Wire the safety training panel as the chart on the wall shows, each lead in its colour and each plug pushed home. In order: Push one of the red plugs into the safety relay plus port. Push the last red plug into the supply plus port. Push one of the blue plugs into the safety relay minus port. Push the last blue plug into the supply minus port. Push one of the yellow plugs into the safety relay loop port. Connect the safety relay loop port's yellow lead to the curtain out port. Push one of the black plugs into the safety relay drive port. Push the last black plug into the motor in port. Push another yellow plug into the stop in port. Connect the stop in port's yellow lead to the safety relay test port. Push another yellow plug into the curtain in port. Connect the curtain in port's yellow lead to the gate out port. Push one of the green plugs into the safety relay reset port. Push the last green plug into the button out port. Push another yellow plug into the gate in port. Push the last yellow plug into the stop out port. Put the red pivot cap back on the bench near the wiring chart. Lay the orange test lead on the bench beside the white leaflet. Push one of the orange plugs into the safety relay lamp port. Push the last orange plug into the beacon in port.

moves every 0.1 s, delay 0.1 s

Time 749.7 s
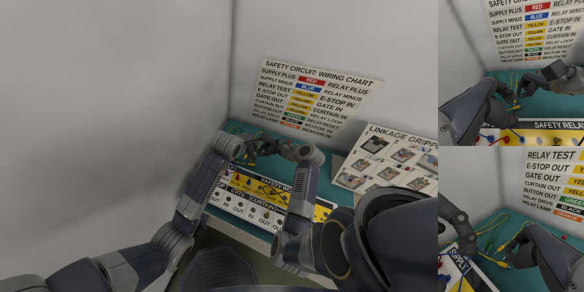C552 R547650357437577506510501599000t516542623i517553625m506544566r490541558l479540553e550635260 L537629346547588495491499400025t515473624i524434625m506433625r490460566l478461559e471622267 E489552

R498496498502500511500t499500501i500498501m500500509 L505501513
R499499498t499501501
R499500498500500500500t500502500i500496499
Rt501508498i502491497m500500498r500501498l500501498
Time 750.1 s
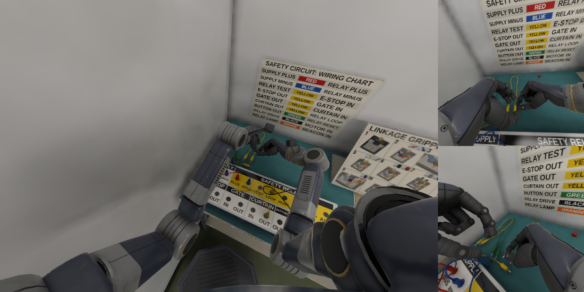C552 R546648357427568507509500600000t515540625i516553626m506544574r490540566l479539560e550635260 L539630351547588495491499400025t515473624i524434625m506433625r490460566l478461559e472620269 E489552

Rt501509497i502490497m500500497r500500497l501500497
Rt501506498i501495498l501500498
R498499499499502495500t501502499i500498499 L495502506501502503500
R497498498497505489500t500495500i498507501m500500501r500500501l500500501 L488505514501505507500
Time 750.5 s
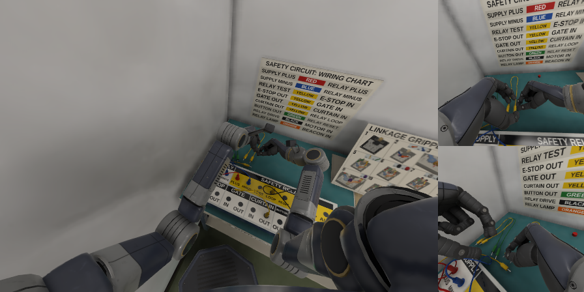C552 R546649357427568507509500600000t515541625i517551626m506544571r491540563l479539557e550635260 L539630351547588496491500400025t515473624i524434625m506433625r490460566l478461559e472620269 E489552

R495498498496506486500t500489500i498514501m500500503r500500502l500500502 L481508522501506507500
R493500498496506485500t500489499i498517501 L477510528502505506500
R491503498497506485500t500492500i498513500r499500502 L476511530502504506500
R491505498497506485500i499505499l500500501 L477511528501504506500
